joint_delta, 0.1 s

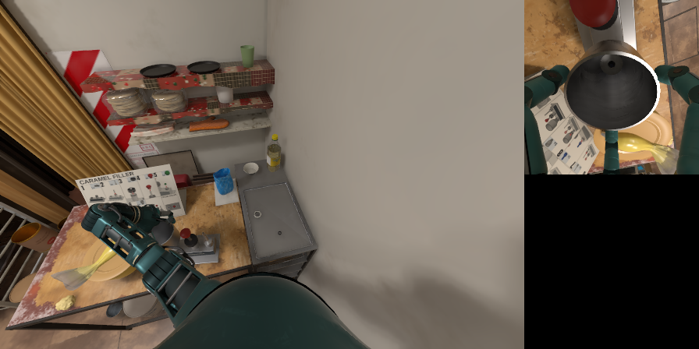R joints -60 44 61 -41 -105 -96, 402 412 1057, 0 1 -100, -81 58 1, 105, tips 0 -62 153, 54 31 152, -51 29 152. Torso joints 840. Base. Head 0 48. Camera 109 -1 1733, 67 0 -74, 0 -100 0

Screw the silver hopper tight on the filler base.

R503553395512433660485t500504500i494496500m505498500
